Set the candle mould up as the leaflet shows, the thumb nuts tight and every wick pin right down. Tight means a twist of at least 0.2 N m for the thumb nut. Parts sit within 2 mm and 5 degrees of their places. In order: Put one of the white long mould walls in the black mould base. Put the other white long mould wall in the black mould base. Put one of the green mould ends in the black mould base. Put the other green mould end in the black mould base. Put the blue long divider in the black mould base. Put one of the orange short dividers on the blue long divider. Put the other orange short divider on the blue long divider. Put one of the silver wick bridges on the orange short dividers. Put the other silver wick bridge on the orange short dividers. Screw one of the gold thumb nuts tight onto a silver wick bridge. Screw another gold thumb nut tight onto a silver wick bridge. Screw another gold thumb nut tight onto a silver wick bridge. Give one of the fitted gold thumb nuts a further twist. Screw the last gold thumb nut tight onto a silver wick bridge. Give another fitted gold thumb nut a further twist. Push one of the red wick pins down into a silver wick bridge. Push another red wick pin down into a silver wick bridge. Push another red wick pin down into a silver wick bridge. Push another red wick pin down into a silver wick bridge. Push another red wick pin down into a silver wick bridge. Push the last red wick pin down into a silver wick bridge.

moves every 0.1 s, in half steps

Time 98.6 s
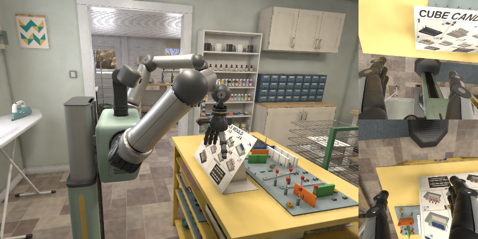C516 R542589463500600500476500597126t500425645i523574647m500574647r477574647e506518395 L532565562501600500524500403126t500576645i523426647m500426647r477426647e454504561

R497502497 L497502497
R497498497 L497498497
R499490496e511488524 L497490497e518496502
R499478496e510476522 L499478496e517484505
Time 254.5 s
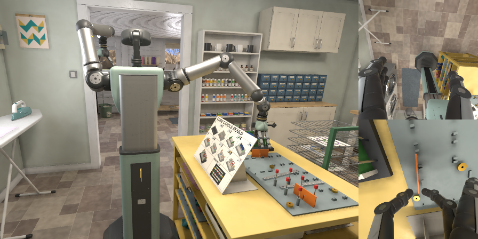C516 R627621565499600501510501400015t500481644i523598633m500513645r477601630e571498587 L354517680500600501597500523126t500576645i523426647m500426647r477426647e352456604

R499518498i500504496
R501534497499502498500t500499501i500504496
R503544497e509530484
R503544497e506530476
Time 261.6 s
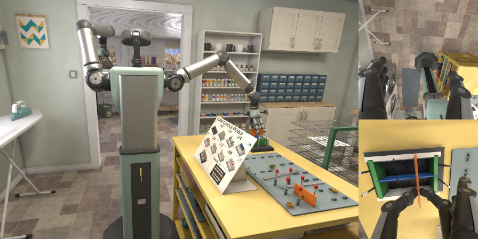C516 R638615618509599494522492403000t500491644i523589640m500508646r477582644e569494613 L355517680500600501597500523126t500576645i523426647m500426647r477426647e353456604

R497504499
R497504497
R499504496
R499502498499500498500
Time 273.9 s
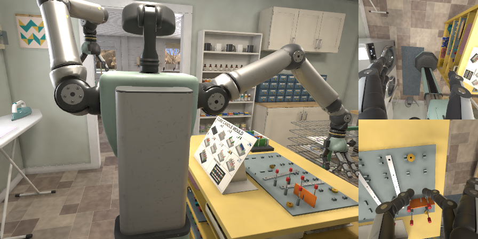C516 R674612466498600491521492403016t500482644i523600631m500516646r477602629e602492464 L390516529500600501598500522126t500576645i523426647m500426647r477426647e384457455

B483500500
B490500500
hold
hold
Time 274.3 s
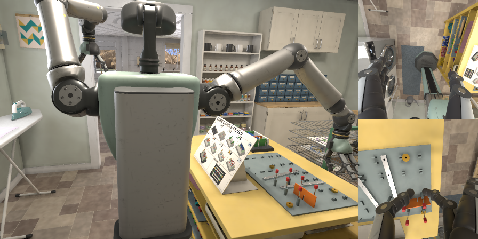C516 R674611463498600491521492403016t500482644i523600631m500516646r477602629e603492460 L390516526500600501598500522126t500576645i523426647m500426647r477426647e384457450

R491502499499516498500t500498500m500502500 L498504501
R486502497501536496500
R483500494502556495500
R480500492502572493500 L497498491
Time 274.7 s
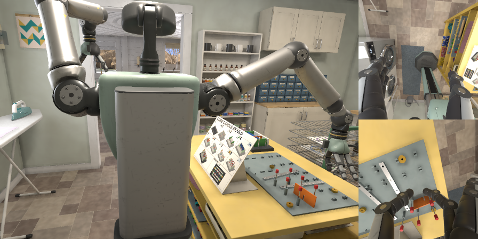C516 R671611463498600492490492401019t500481645i523600631m500518646r477602629e602491457 L390517527500600501598500522126t500576645i523426647m500426647r477426647e384457450

R476502494502582493500
R478504497502586493500
R476504498500588494500
R475504496500588494500
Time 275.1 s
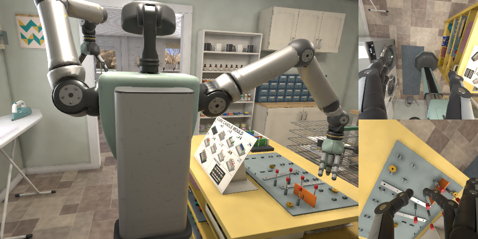C516 R667612463499600493432494427020t500481645i523600631m500518646r477602629e602489449 L391517527500600501598500522126t500576645i523426647m500426647r477426647e384457450

R475502496500588494500
R475502494500588494500
R475502494502590493500
R475504494502588495500
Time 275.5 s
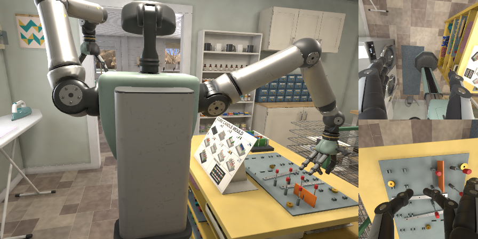C516 R662612462499600494401498484020t500481645i523600631m500518646r477602629e602489440 L390517527500600501598500522126t500576645i523426647m500426647r477426647e384457450

R477504496501588496500
R475504496501590496500
R475504496501590496500
R475504496501588496500
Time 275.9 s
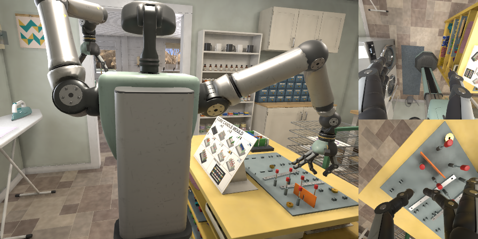C516 R657613462499600495413502549020t500481645i523600631m500518646r477602629e602492431 L391517527500600501598500522126t500576645i523426647m500426647r477426647e384457450

R475502496501588496500e518544479
R475502494503586497500e516542479
R475504496503588497500e516540486
R475504494501590497500e515540488
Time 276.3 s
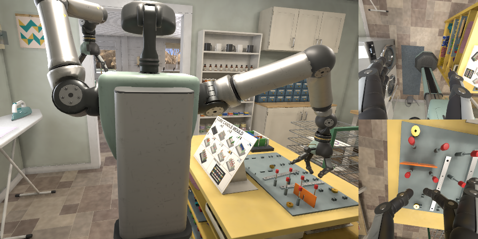C516 R653614461499600497461503592020t500481645i523600631m500518646r477602629e602496422 L390516527500600501598500522126t500576645i523426647m500426647r477426647e384457450

R475504496501588497500
R475504496501590497500
R475504496501590497500
R473502495501590497500
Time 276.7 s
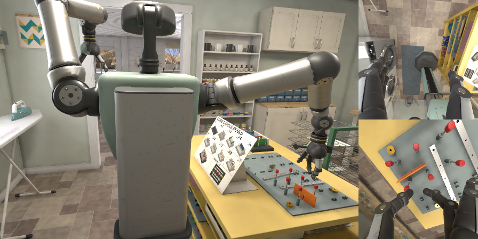C516 R648615461499600498527502596020t500481645i523600631m500518646r477602629e602502414 L391517527500600501598500522126t500576645i523426647m500426647r477426647e385457450

R475502494502588499500
R475504496502586499500
R477504496502584499500
R478504497502576499500
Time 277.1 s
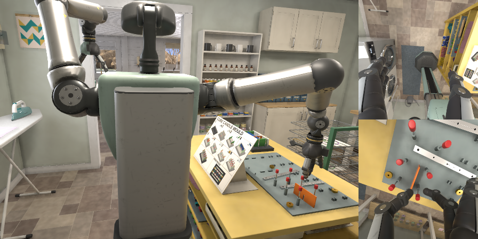C516 R644615460499600499579501561020t500481645i523600631m500518646r477602629e601507408 L390517527500600501598500522126t500576645i523426647m500426647r477426647e385457450

R480508497502566499500
R482514498500554500500
R488522496500536500500
R492528496500520500500
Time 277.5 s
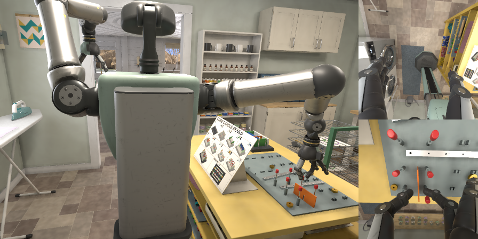C516 R641619460499600499595501531020t500481645i523600631m500518646r477602629e601511405 L390517527500600501598500522126t500576645i523426647m500426647r477426647e385457450

R495520498500510500500
R497508499
hold
hold
hold
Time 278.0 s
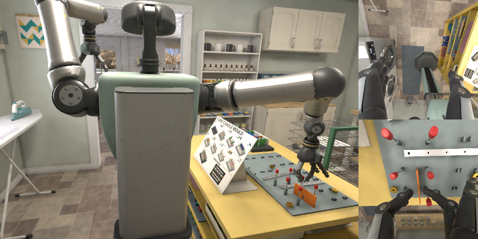C516 R641621460499600499596501529020t500481645i523600631m500518646r477602629e601512405 L390517527500600501598500522126t500576645i523426647m500426647r477426647e385457450

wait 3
R495502498
hold
R495502498
hold
hold
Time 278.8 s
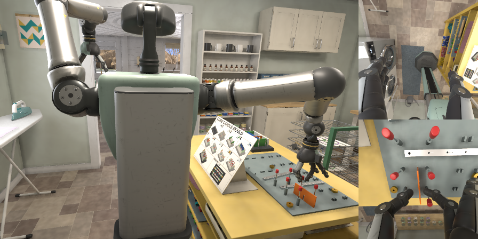C516 R641621460499600499596501529020t500481645i523600631m500518646r477602629e601513405 L390517527500600501598500522126t500576645i523426647m500426647r477426647e385457450

hold
R498518501502500499500
R497536503502498499500e522536524
R497546503
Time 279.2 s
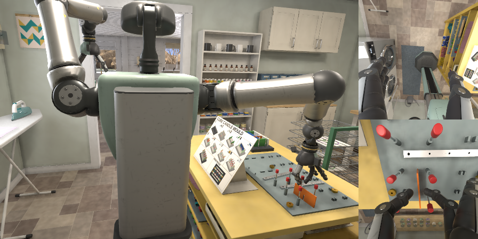C516 R641626461500600500596500530020t500481645i523600631m500518646r477602629e602515406 L390517527500600501598500522126t500576645i523426647m500426647r477426647e385457450

R498546501
R497536497
R497524497
R496512495
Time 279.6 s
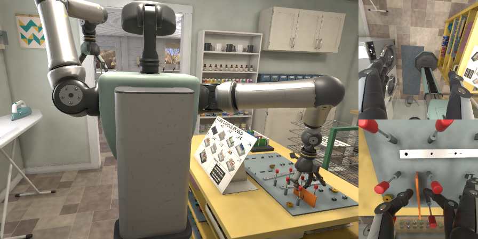C516 R641633461499600500596501530020t500481645i523600631m500518646r477602629e604519407 L391517527500600501598500522126t500576645i523426647m500426647r477426647e385457450

hold
hold
hold
Rt500501500i500503498m500499500
Rt500504500m500496500
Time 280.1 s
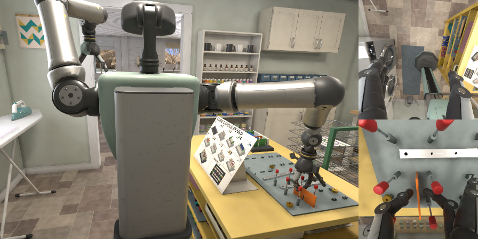C516 R641633461500600500596500530019t500481645i523601631m500518646r477602629e604519407 L391517527500600501598500522126t500576645i523426647m500426647r477426647e385457450

hold
Rt500504500m500496500
Rt500504500m500496500
Rt500504500m500496500
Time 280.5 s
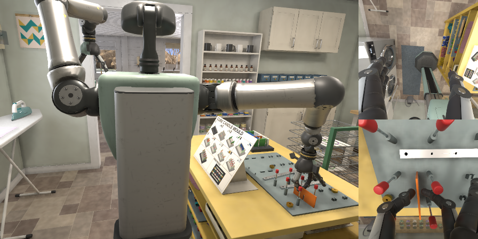C516 R641633461500600500596500530010t500485644i523602629m500513646r477602629e604519407 L390517527500600501598500522126t500576645i523426647m500426647r477426647e385457450

Rt500504500m500496500
Rt500504500m500496500
Rt500504500m500496500
Rt500504500m500496500
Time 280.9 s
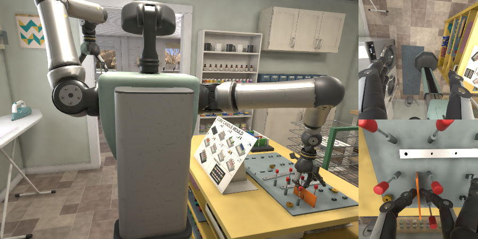C516 R641633461500600500596500530002t500489645i523603629m500509646r477602629e604519407 L390517527500600501598500522126t500576645i523426647m500426647r477426647e385457450

Rt500504500m500498500
Rt500502499i500499501m500495498
Rt500506497i500494505m500489495r500497503
Rt500509495m500484491r500494505
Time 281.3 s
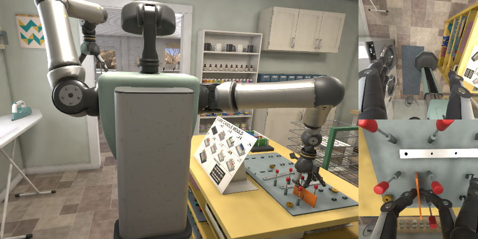C516 R641633461500600500596500530000t500490644i523600631m500508646r477601631e604519407 L390517527500600501598500522126t500576645i523426647m500426647r477426647e385457450

Ri500494505m500485492r500494505
Rt500509496i500494505m500485493r500494505
Ri500494505r500494505
Ri500493505r500494505
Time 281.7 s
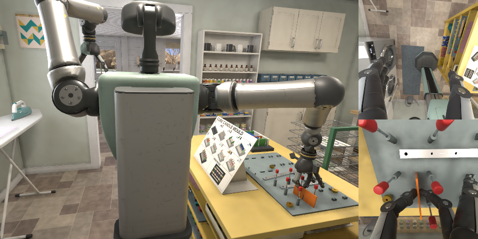C516 R641633461500600500596500530000t500491644i523593637m500507646r477594636e604519407 L390517527500600501598500522126t500576645i523426647m500426647r477426647e385457450

Ri500494504r500494504
hold
R495498498i500496502
R496486499i500496502
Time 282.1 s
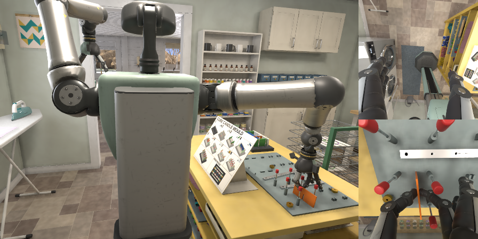C516 R641632461500600500595500530000t500491644i523587641m500507646r477585642e604519407 L391517527500600501598500522126t500576645i523426647m500426647r477426647e385457450

R497472499i500496502r500503498
R497460497i500495502
R496450495
R497436497i500495502
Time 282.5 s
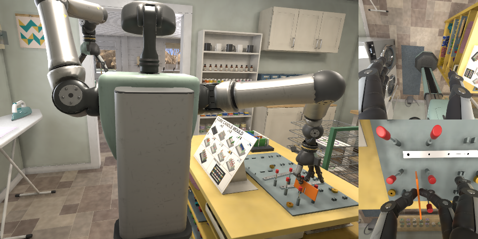C516 R641623461500600500596500530000t500491644i523581643m500507646r477585642e602515405 L390517527500600501598500522126t500576645i523426647m500426647r477426647e385457450

R497426497i500496502
R497424499
R496432499
R496450499
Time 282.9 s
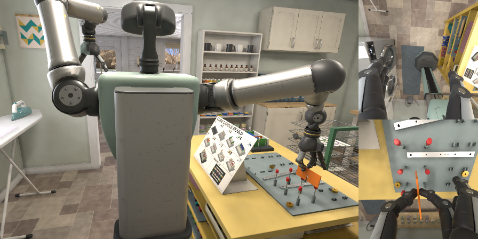C516 R641607461500600500596500530000t500491644i523578645m500507646r477586642e599507403 L390517527500600501598500522126t500576645i523426647m500426647r477426647e385457450

R497468499
R499484496
hold
hold
hold
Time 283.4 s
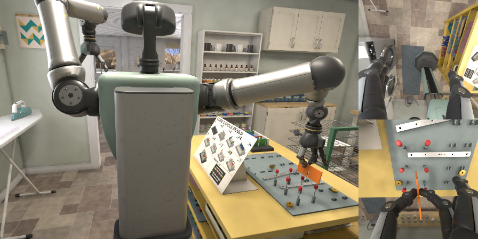C516 R641604461500600500596500530000t500491644i523578645m500507646r477586642e598505403 L391517527500600501598500522126t500576645i523426647m500426647r477426647e385457450

B501500500
B505500500
R496500499 B512500500
B519500500
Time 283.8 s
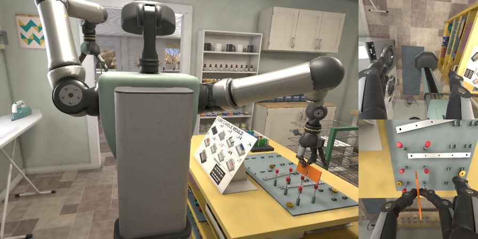C516 R641604463500600500596500530000t500491644i523578645m500507646r477586642e597505405 L390516528500600501598500522126t500576645i523426647m500426647r477426647e384457452

B525500500
B531499501
B537499501
B542499501
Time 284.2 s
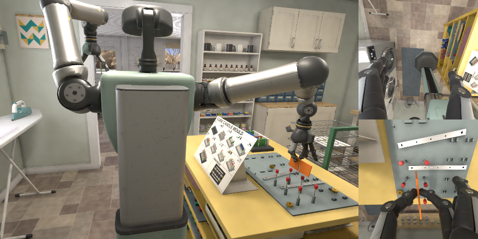C516 R638604476500600500595500530000t500491644i523578645m500507646r477586642e595505418 L387516541500600501598500522126t500576645i523426647m500426647r477426647e381457465

B547500500
B552500500
B556499500
B558499501
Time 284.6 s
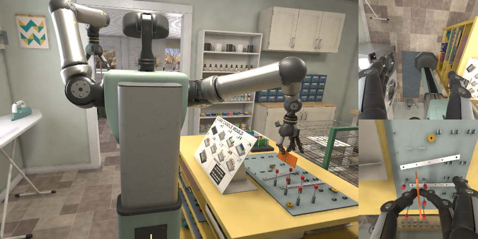C516 R633604498500600500595500530000t500491644i523578645m500507646r477586642e590505440 L382516563500600501598500522126t500576645i523426647m500426647r477426647e377457486

B562499501
B565499501
B565499501
B566500501
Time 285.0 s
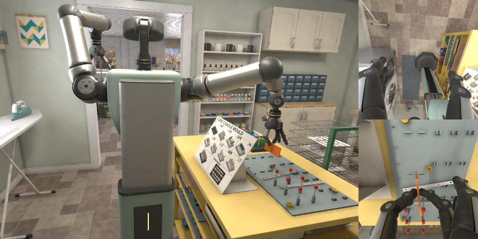C516 R626604526500600500595500530000t500491644i523578645m500507646r477586642e584505467 L375518591501600500598499522126t500576645i523426647m500426647r477426647e371457512

B567500501
B568499501
B565499501
B565499500
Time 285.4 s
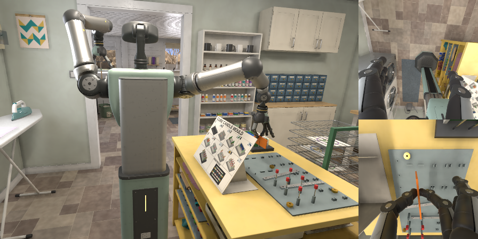C516 R621604554499600500595501530000t500491644i523578645m500507646r477586642e578506496 L370516617500600501597500522126t500576645i523426647m500426647r477426647e365456538

B563499500
B559499501
R496498495502500499500 B557500501
B553500501
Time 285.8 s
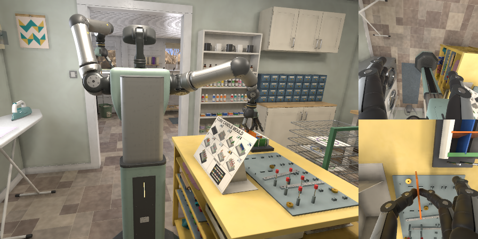C516 R614604581500600500595500531000t500491644i523578645m500507646r477586642e572506521 L363517644500600501597500523126t500576645i523426647m500426647r477426647e359456564

B548500501
B544499500
B538499500
B532500501
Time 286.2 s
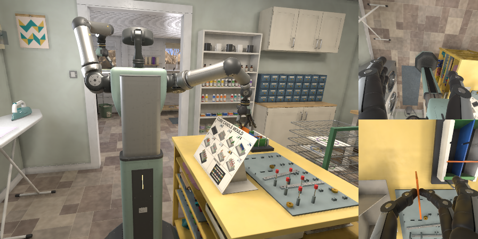C516 R609604598500600501595500530000t500491644i523578645m500507646r477586642e568506541 L358516661500600501597499523126t500576645i523426647m500426647r477426647e356456584

B526500501
B521499500
B515499500
B508500500
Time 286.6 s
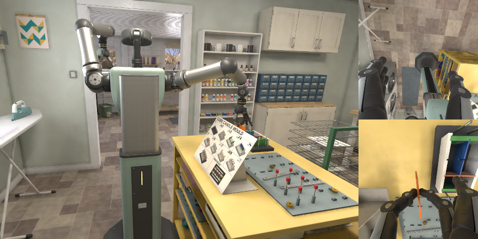C516 R608605609499600500595500531000t500491644i523578645m500507646r477586642e568507552 L357517672500600500597500523126t500576645i523426647m500426647r477426647e355456595

hold
hold
hold
hold
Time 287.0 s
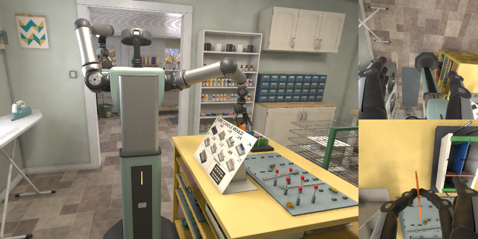C516 R607604608500600501595500531000t500491644i523578645m500507646r477586642e567507552 L356516670500600501597499523126t500576645i523426647m500426647r477426647e355456595

hold
hold
hold
hold
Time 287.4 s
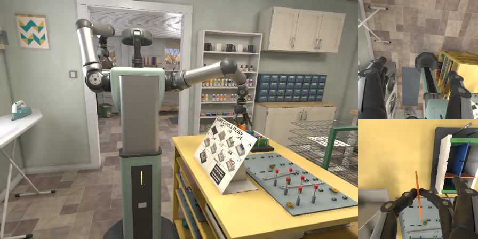C516 R608605610500600500595500531000t500491644i523578645m500507646r477586642e567507553 L357517672500600501597500523126t500576645i523426647m500426647r477426647e355456596

hold
hold
R509500507500484500500
R521500516502466499500
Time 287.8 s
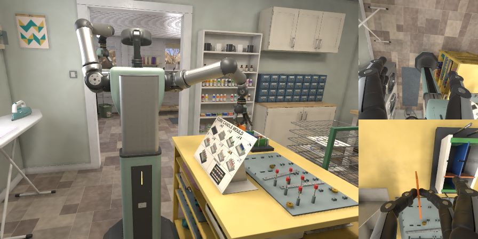C516 R608604610500600501594500535000t500491644i523578645m500507646r477586642e568506554 L357517671500600501597500523126t500576645i523426647m500426647r477426647e355456596

R532500524503448497500
R541498532502434495500
R547498536502422495500
R550500539502416495500
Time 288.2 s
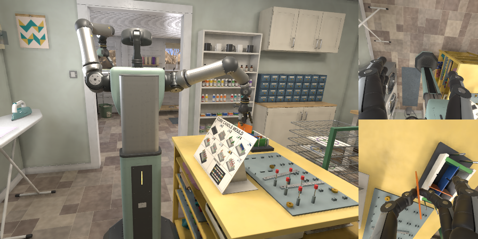C516 R617605617501600503568497574000t500491644i523578645m500507646r477587642e571504562 L357517671500600501597500523126t500576645i523426647m500426647r477426647e355456596

R553500540502416493500
R552500538504416492500
R547500534502424493500
R538502529502436493500
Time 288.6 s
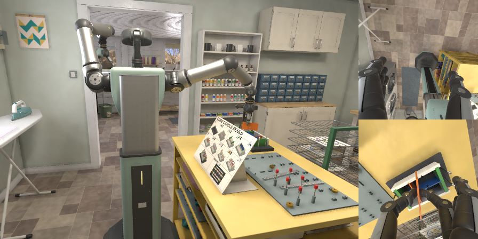C516 R629605625503600506513494599000t500491644i523578645m500507646r477587642e574503575 L357517671500600501597500523126t500576645i523426647m500426647r477426647e355456596

R532508524502446493500
R526518518502454493500
R517524511501472496500
R508526504499486498500
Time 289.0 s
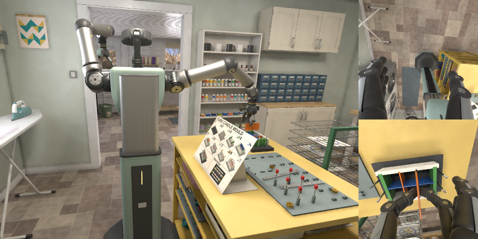C516 R634609630504600508480493598000t500491644i523578645m500507646r477587642e576505582 L357517671500600501597500523126t500576645i523426647m500426647r477426647e355456595

R502516499
hold
hold
hold
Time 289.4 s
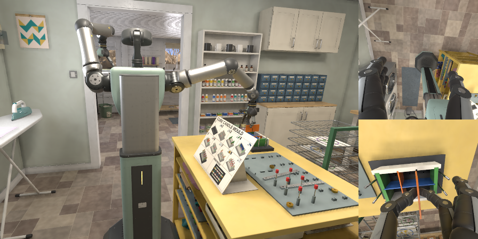C516 R635612630504600508478494597000t500491644i523578645m500507646r477587642e577506583 L357517671500600501597500523126t500576645i523426647m500426647r477426647e355456595

hold
hold
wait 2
R499496498
R499494498
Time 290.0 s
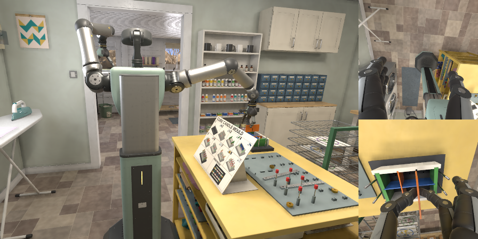C516 R635612631504600508478494597000t500491644i523578645m500507646r477587642e577506583 L357517671500600501597500523126t500576645i523426647m500426647r477426647e355456595

hold
hold
hold
R500508500504500499500
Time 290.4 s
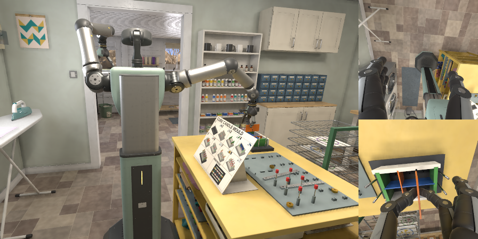C516 R635611631504600508478493597000t500491644i523578645m500507646r477587642e577506583 L357517671500600501597500523126t500576645i523426647m500426647r477426647e355456595

R499516503
R498512501
hold
hold
hold
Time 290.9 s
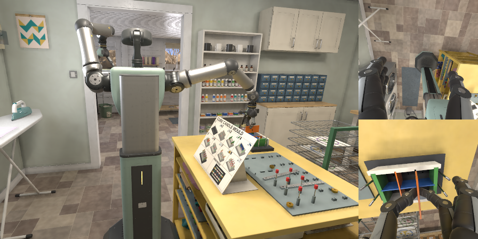C516 R635614631505599509478492597000t500491644i523578645m500507646r477587642e577507583 L357517671500600501597500523126t500576645i523426647m500426647r477426647e355456595

R499498496502500499500
hold
hold
hold
R497500499500498500500
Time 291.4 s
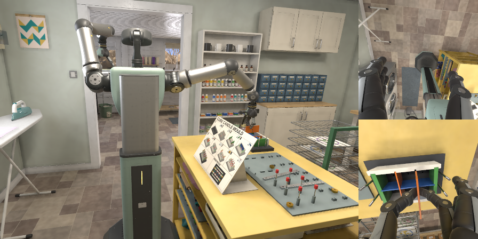C516 R635614631505599510478492597000t500491644i523578645m500507646r477587642e577507582 L357517671500600501597500523126t500576645i523426647m500426647r477426647e355456595

R499504496
R499506496
R499504496501500497500
hold
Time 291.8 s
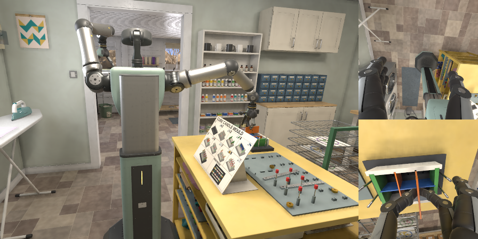C516 R635616631505599510477492597000t500491644i523578645m500507646r477587642e577508582 L357517671500600501597500523126t500576645i523426647m500426647r477426647e355456595

R497500497
hold
R495500498
hold
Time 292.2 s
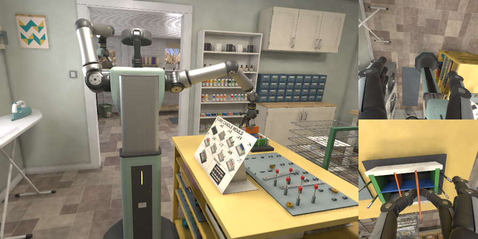C516 R635616631506599510477492597000t500491644i523578645m500507646r477587642e577508582 L357517671500600501597500523126t500576645i523426647m500426647r477426647e355456595

R497498497501500502500
R499498496
R499500498499500503500
R500500500499500503500
